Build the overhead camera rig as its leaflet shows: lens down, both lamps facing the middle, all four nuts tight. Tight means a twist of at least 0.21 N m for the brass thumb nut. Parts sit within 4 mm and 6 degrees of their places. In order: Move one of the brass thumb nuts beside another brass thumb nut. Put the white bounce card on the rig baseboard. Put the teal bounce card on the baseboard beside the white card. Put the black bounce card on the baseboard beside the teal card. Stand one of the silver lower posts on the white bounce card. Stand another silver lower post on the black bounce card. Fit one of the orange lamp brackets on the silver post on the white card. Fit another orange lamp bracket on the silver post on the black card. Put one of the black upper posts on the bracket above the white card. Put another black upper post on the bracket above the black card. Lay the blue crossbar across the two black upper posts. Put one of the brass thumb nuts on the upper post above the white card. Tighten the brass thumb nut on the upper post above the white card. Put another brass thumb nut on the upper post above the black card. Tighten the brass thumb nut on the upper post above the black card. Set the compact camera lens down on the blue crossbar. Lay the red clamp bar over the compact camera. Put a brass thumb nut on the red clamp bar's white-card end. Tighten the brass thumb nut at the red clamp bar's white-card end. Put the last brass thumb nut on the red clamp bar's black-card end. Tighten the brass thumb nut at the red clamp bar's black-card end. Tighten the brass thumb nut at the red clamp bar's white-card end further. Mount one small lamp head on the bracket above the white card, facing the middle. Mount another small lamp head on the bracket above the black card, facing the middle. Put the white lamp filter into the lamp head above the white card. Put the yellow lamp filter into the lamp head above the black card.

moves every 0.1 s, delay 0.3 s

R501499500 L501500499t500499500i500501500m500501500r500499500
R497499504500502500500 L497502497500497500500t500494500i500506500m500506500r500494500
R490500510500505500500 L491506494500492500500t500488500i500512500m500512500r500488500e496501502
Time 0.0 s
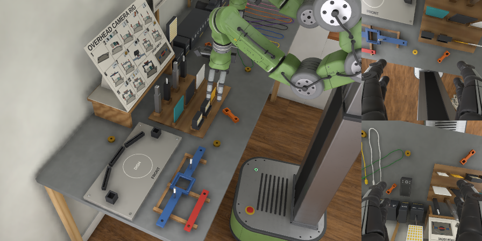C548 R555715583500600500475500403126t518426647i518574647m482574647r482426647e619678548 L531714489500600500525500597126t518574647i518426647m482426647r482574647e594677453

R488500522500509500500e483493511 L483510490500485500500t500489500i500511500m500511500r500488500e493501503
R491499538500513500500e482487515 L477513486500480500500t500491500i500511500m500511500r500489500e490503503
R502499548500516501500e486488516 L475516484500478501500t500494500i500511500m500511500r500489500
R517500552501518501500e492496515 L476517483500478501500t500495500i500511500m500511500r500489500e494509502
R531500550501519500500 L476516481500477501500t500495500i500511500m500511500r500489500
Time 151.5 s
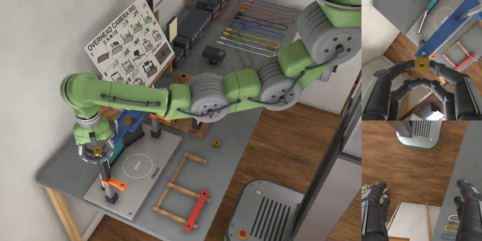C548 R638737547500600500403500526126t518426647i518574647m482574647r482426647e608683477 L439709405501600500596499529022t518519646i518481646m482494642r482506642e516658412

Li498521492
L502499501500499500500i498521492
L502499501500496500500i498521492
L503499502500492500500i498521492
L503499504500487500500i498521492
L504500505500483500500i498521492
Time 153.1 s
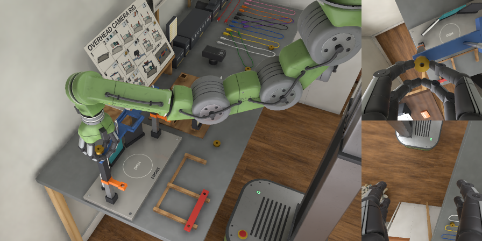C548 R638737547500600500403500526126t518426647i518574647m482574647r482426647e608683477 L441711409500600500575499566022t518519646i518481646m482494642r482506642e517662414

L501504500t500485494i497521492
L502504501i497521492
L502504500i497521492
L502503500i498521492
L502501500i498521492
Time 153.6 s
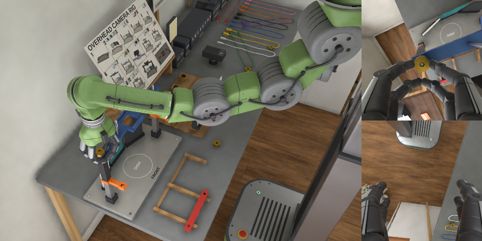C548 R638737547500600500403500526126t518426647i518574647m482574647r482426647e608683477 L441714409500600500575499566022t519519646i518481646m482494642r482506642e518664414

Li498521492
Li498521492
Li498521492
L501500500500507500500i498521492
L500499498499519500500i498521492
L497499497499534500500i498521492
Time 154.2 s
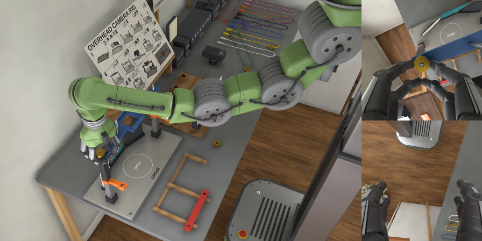C548 R638737547500600500403500526126t518426647i518574647m482574647r482426647e608683477 L441715409500600501575500566022t519519646i518481646m482494642r482506642e518664414

L494500497500547499500i498521492e493485499
L492500499500555500500i498521492
L492499500500557500500i498521492
L492499502500558500500i498521492
L492499504500558500500i498521492
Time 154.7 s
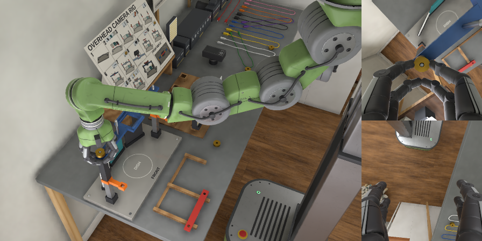C548 R638737547500600500403500526126t518426647i518574647m482574647r482426647e608683477 L439715408501600500598499518022t519519646i518481646m482494642r482506642e516659413

L493499506500558501500i498521492
L495499508500558501500i498521492
L497499508500558501500i498521492
L499499509500558501500i498521492e497488505
L501499510500558500500i498521492
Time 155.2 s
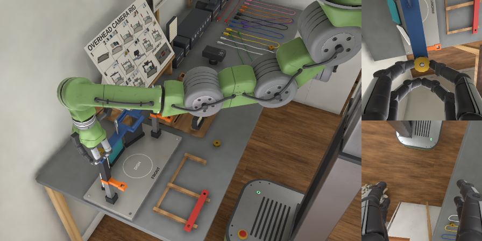C548 R638737547500600500403500526126t518426647i518574647m482574647r482426647e608683477 L435715410501600500565500424022t519519646i518481646m482494642r482506642e512653414

L503499510500558500500i499521492
L504498509500558501500i499521492
L506498508500558501500i499521492
L508499508500558500500e505502504
L509499507500558500500
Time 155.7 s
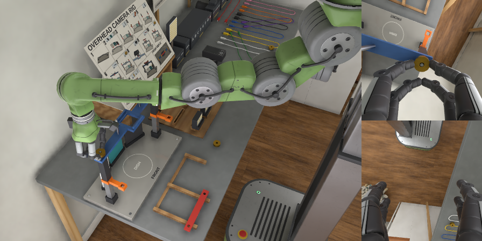C548 R638737547500600500403500526126t518426647i518574647m482574647r482426647e608683477 L434715414500600500476500403022t519519646i518481646m482494642r482506642e511649416

L510499505500558500500e508504502
L511499503500558500500e509505501
L511499501500558500500
L511499499500558500500e509504500
L510499497500558500500
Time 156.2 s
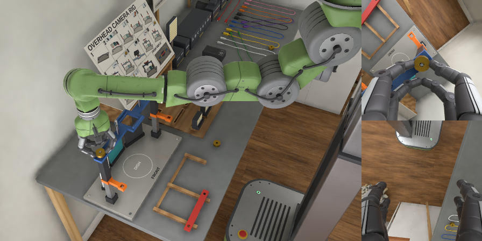C548 R638737547500600500403500526126t518426647i518574647m482574647r482426647e608683477 L437715417500600500404500472022t519519646i518481646m482494642r482506642e515650418

L509499495500558500500
L508500494500558500500e506501497
L507499493500558500500e504502497
L505499492500558500500e502502497
L503499491500558500500e500499496
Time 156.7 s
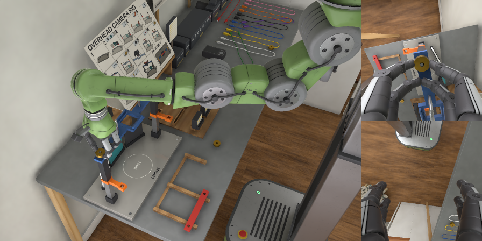C548 R638737547500600500403500526126t518426647i518574647m482574647r482426647e608683477 L442715416500600501435499576022t519519646i518481646m482494642r482506642e520651417

L501500491500553500500t500492498i500511497m500503499r500497499e498497496
L499500493500542500500t501500500i500501500m500501500r500499500e497499497
L499500496500528500500t500501500i500499500m500499500r500501500e497501498
L501500499500513500500t500501500i500499500m500498500r500502500e499501500
L501500500t499502500i500498500m500498500r500502500
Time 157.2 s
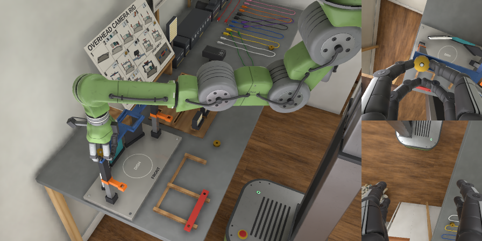C548 R638737547500600500403500526126t518426647i518574647m482574647r482426647e608683477 L443715411500600501528499596023t519519647i518480647m482494642r482506642e520651415

Lt500503500i500498500m500497500r500503500
L502499501500493500500t499508499i500492499m500486502r500514502
L503498504500480500500t499508499i500491499m500482503r500518503
L503497507500464500500t499505500i500494500m500484503r500516503
L502497509499450500500i500498500m500490502r500510502
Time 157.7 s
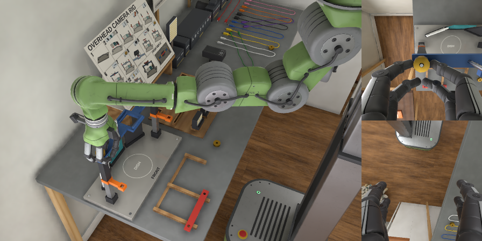C548 R638737547500600500403500526126t518426647i518574647m482574647r482426647e608683477 L443716411501600501544499590031t519523647i518477647m482490643r482510642e520652415

L500497510499443500500m500495501r500505501
L498497510500440500500m500497501r500503501
L497498509500439500500
L495499508500439500500
L493499507500439501500
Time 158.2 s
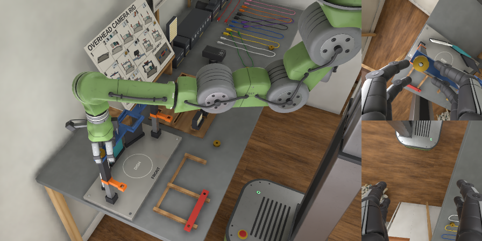C548 R638737547500600500403500526126t518426647i518574647m482574647r482426647e608683477 L443715414500600500478500598044t518530646i518470646m482472646r482528646e520655417

L492499504500439501500
L492499502500439500500
L492498500500439500500
L492499498500439500500
L493499496500439500500
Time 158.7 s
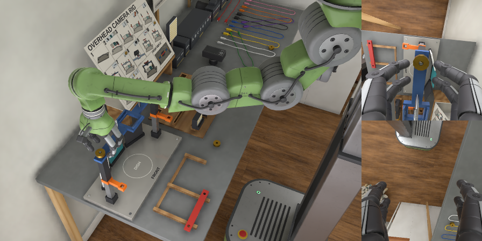C548 R638737547500600500403500526126t518426647i518574647m482574647r482426647e608683477 L440715417500600500403500525044t518530647i518470646m482470647r482529647e517658418

L493499494500439500500
L495499493499440501500
L497498491499440501500
L500498491500439500500
L502498490500439500500
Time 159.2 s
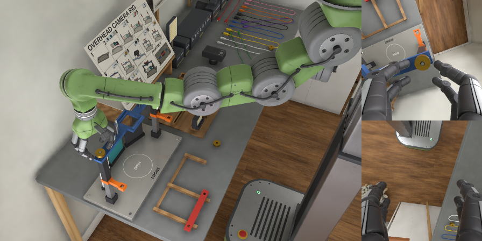C548 R638737547500600500403500526126t518426647i518574647m482574647r482426647e608683477 L435715416500600500443500418044t518530647i518470646m482470647r482529647e511658417

L504499490500439500500
L506499492500439501500
L507499494500440500500
L510500495500439500500
L510499495500439500500
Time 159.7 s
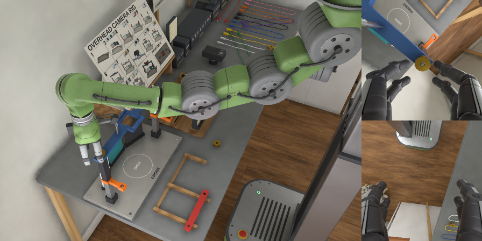C548 R638737547500600500403500526126t518426647i518574647m482574647r482426647e608683477 L434715411500600499537499407044t518530647i518470646m482470647r482529647e511659415

L512499497500439500500
L511498499500440500500
L511500502500446500500
L508499503500456500500
L506499503500471500500
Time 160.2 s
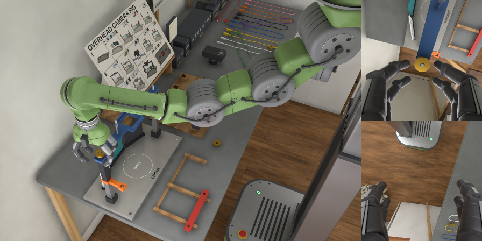C548 R638737547500600500403500526126t518426647i518574647m482574647r482426647e608683477 L438714408500600500600500491044t518530647i518470646m482470647r482529647e514665414

L503499502500486500500
hold
hold
L502499500500496500500t500497500i500503500m500503500r500497500
L503500501500493500500t500492500i500508500m500509500r500492500
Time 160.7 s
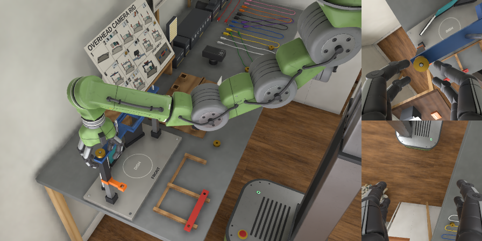C548 R638737547500600500403500526126t518426647i518574647m482574647r482426647e608683477 L441715409500600500583500555044t518530647i518470646m482470647r482529647e517668414

L503500501500494500500t500488500i500512500m500512500r500488500
Lt500488500i500512500m500512500r500488500
Lt500489500i500512500m500512500r500488500
Lt500498498i500505498m500503498r500497498
Lt500494496i500513494m500508495r500493495
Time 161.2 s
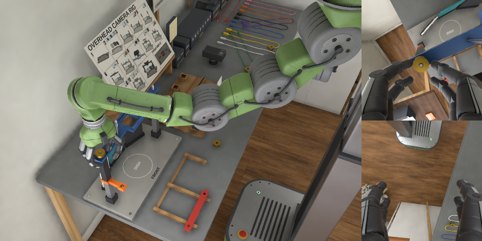C548 R638737547500600500403500526126t518426647i518574647m482574647r482426647e608683477 L441715409501600500579499561030t518522647i518476647m482478647r482523647e517669414

L501499500500502500500t500488494i500520491m500513493r500488493
L499498499500513500500m500512494r500488494
L497498498500528500500t500485495i500520493m500509497r500491497
L495498497500543500500
L493498498500554501500
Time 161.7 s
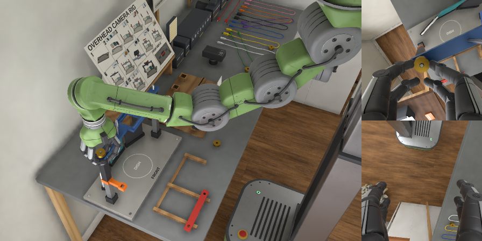C548 R638737547500600500403500526126t518426647i518574647m482574647r482426647e608683477 L441715409501600500581499559023t518519646i518480646m482494642r482507642e517668414

L492499500500559501500i500521492
L492498503500561500500
L493498505500561500500
L494498507500561501500
L495498508500561501500
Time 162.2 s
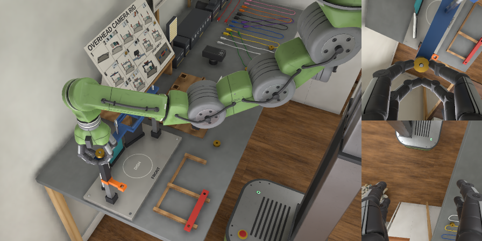C548 R638737547500600500403500526126t518426647i518574647m482574647r482426647e608683477 L437715408501600500597499476022t518518647i518480647m482494642r482506642e513664414

L497499509500561500500
L499499510500561500500
L501498510500561500500e500492505
L504498510500561500500e502494504
L506499509500561500500e504497504
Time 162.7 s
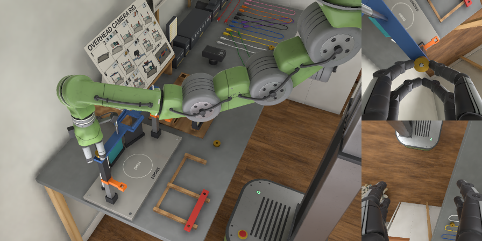C548 R638737547500600500403500526126t518426647i518574647m482574647r482426647e608683477 L434715411500600499533499406022t518518647i518480647m482494642r482506642e511660415

L508499508500561500500e505499503
L509499507500560500500
L510499505500560500500
L511498503500561500500
L511498501500561500500
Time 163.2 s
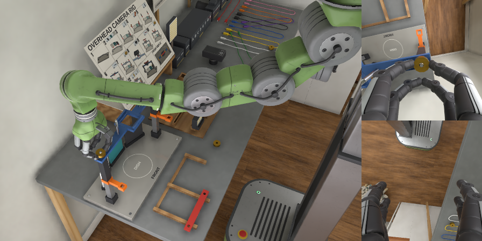C548 R638737547500600500403500526126t518426647i518574647m482574647r482426647e608683477 L436715416500600499423499436022t518518647i518480647m482494642r482506642e513658418

L510499499500561499500
L510499497500561499500
L509499495500561500500
L508498493500561500500
L506498492500561500500
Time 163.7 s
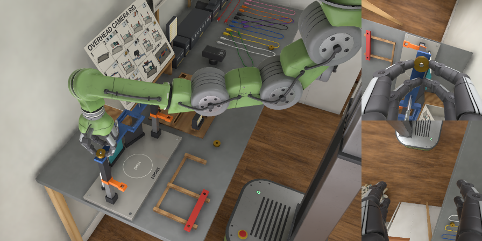C548 R638737547500600500403500526126t518426647i518574647m482574647r482426647e608683477 L440715416500600500408500538022t518518647i518480647m482494642r482506642e518658418

L505498491500561500500
L503498491500559500500t500489496i500516495m500505498r500495498
L501498493500550500500t500496498i500505498m500502499r500498499
L500498495500538500500t500501500i500499500m500499500r500501500
L501498497500521500500t500501500i500499500m500499500r500501500
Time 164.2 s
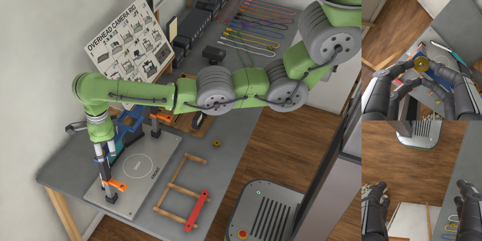C548 R638737547500600500403500526126t518426647i518574647m482574647r482426647e608683477 L443715412500600501492499600022t518518647i518480647m482494642r482506642e520655416

Lt500502500i500498500m500498500r500502500
L502499500500501500500t500502500i500498500m500498500r500502500
L502499501500498501500t500505500i500495500m500492501r500508501
L502499503500487501500t500510500i500490500m500482503r500517503
L502498505500472500500t500507500i500493500m500482503r500517503
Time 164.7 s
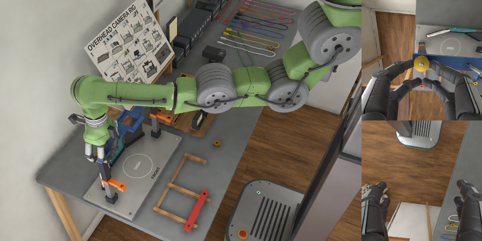C548 R638737547500600500403500526126t518426647i518574647m482574647r482426647e608683477 L443715411501600501537499593028t518521647i518478647m482492643r482508642e520653415

L502498507500456500500i500497500m500486503r500513503
L501497509500446500500r500507501
L500498510500441500500m500496501r500504501
L497498509500439500500m500498500
L495499507500439500500
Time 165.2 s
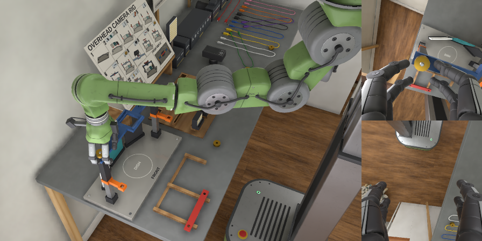C548 R638737547500600500403500526126t518426647i518574647m482574647r482426647e608683477 L443715412500600501491499600044t518530647i518470647m482473646r482527646e520656416

L493499506500439500500
L493499505500439500500
L493499503500439500500
L492499500500440500500
L492498498500439500500
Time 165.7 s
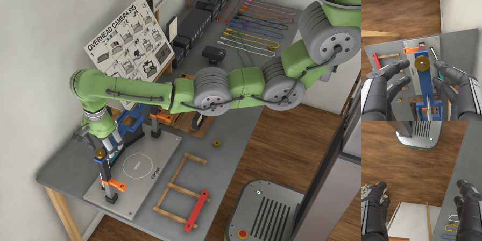C548 R638737547500600500403500526126t518426647i518574647m482574647r482426647e608683477 L440715416500600500407500538044t518530647i518470647m482470647r482529647e517658418

L493498496500439500500
L494499495500439500500
L495499493499439501500
L497499492499439501500
L499499491500439500500
